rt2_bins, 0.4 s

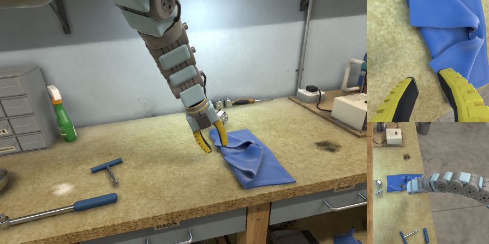R -178 -516 72, -34 9 -94, -90 26 35, 34. Base. Camera 93 15 444, -28 -86 -43, -93 35 -8

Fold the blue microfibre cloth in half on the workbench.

0 131 129 118 141 179 138 170 128 128 128
